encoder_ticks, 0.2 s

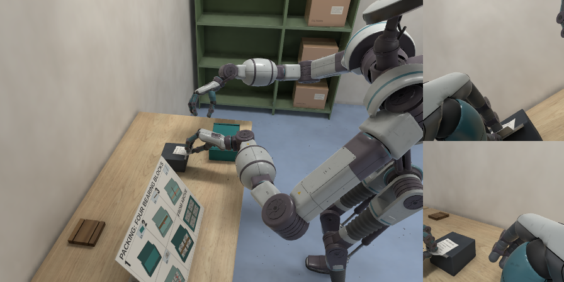R joints 49 50 -30 95 86 -46 4, 758 -247 143, 2 58 -82, 94 27 22, 47, tips 22 24 153, 30 92 155, 5 91 154. L joints 67 28 -80 103 -32 -75 91, 768 -23 95, 71 3 -70, -70 -2 -71, 0, tips 21 -47 152, 30 -65 154, 6 -67 154. Torso joints 501. Base. Camera 493 1080 1018, 13 -78 -61, -99 -16 -1
2610,2618,1708,3130,3022,1528,2096,47,22,24,153,30,92,155,5,91,154,2808,2363,1133,3225,1680,1190,3078,0,21,-47,152,30,-65,154,6,-67,154,501,0,0,2048

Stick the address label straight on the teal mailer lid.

2611,2618,1708,3130,3022,1528,2096,46,22,24,154,30,91,155,5,91,154,2808,2364,1135,3230,1683,1187,3073,0,21,-48,152,30,-63,153,6,-67,153,501,0,0,2048
